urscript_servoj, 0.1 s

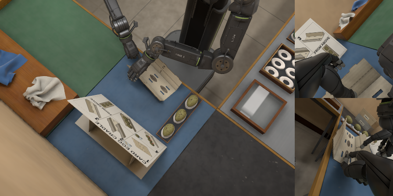R joints 55 48 -102 103 60 -23 -7, 394 -101 7, 0 3 -100, 35 94 3, 0, tips 28 66 79, 24 92 102, 5 34 54, -8 32 49, -18 31 46. L joints 31 19 -68 101 -1 -71 60, 476 -17 65, 13 -3 -99, -97 22 -13, 65, tips 12 0 104, 17 -77 105, 3 -78 105, -10 -79 102, -23 -77 91. Torso joints 812. Base. Camera 890 391 1419, -24 -20 -95, -64 77 1
servoj([0.9560, 0.8359, -1.7735, 1.7965, 1.0432, -0.3949, -0.1167]) # right
rq_move(255) # right
set_thumb([0.028, 0.066, 0.079]) # right
set_index([0.024, 0.092, 0.102]) # right
set_middle([0.005, 0.034, 0.054]) # right
set_ring([-0.008, 0.032, 0.049]) # right
set_little([-0.018, 0.031, 0.046]) # right
servoj([0.5475, 0.3311, -1.1800, 1.7623, -0.0253, -1.2340, 1.0433]) # left
rq_move(50) # left
set_thumb([0.012, 0.000, 0.104]) # left
set_index([0.017, -0.077, 0.105]) # left
set_middle([0.003, -0.078, 0.105]) # left
set_ring([-0.010, -0.079, 0.102]) # left
set_little([-0.023, -0.077, 0.091]) # left
set_torso([0.812])
set_base([0.000, 0.000, 0.0000])

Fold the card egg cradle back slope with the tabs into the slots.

servoj([0.9511, 0.8248, -1.7696, 1.7821, 1.0235, -0.4193, -0.0983]) # right
set_index([0.020, 0.083, 0.105]) # right
set_middle([0.005, 0.033, 0.054]) # right
set_little([-0.018, 0.032, 0.045]) # right
servoj([0.4889, 0.3336, -1.1910, 1.7291, -0.2168, -1.1733, 1.1590]) # left
rq_move(99) # left
set_thumb([0.013, -0.009, 0.105]) # left
set_index([0.017, -0.073, 0.106]) # left
set_middle([0.003, -0.076, 0.105]) # left
set_ring([-0.010, -0.077, 0.102]) # left
set_little([-0.023, -0.079, 0.090]) # left
set_base([0.000, 0.000, -0.0002])
